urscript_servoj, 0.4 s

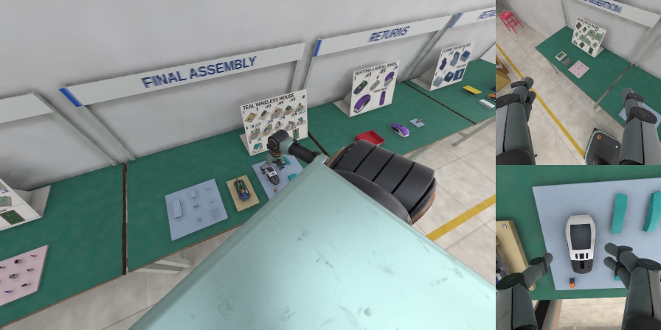R joints -8 40 89 40 -81 109, 373 -464 61, 0 0 -100, -33 -94 0, 78, tips 0 -48 146, 12 47 147, -12 47 146. L joints 54 146 142 -60 71 -39, 305 376 700, 63 38 -68, 39 -91 -14, 126, tips 0 75 145, 12 -74 147, -12 -74 147. Torso joints 872. Base. Head -42 56. Camera 104 -48 814, 42 -38 -83, -67 -74 0
servoj([-0.1456, 0.6983, 1.5616, 0.7031, -1.4182, 1.9057]) # right
rq_move(98) # right
set_thumb([0.000, -0.048, 0.146]) # right
set_index([0.012, 0.047, 0.147]) # right
set_middle([-0.012, 0.047, 0.146]) # right
servoj([0.9384, 2.5480, 2.4734, -1.0490, 1.2430, -0.6821]) # left
rq_move(0) # left
set_thumb([0.000, 0.075, 0.145]) # left
set_index([0.012, -0.074, 0.147]) # left
set_middle([-0.012, -0.074, 0.147]) # left
set_torso([0.872])
set_base([0.000, 0.000, 0.0000])
set_head([-0.7332, 0.9757])

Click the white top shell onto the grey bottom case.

servoj([-0.1322, 0.6480, 1.4711, 0.6625, -1.3603, 1.8419]) # right
rq_move(97) # right
servoj([0.9378, 2.5496, 2.4734, -1.0483, 1.2414, -0.6824]) # left
set_base([0.000, 0.000, 0.0001])
